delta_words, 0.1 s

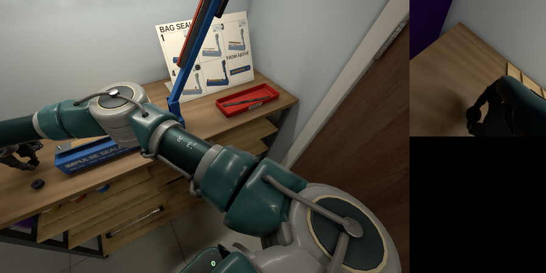R -520 433 264, 0 100 -1, -42 0 91, 10, tips 16 29 124, 15 65 125, 7 45 63, -10 43 56, -22 42 51. Base. Camera 472, 0 76 64, 100 0 0

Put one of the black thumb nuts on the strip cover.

R right 2 up 13 ccw 2 close 10t501515496i502484495m500500500r500500500l501499501 B500500500
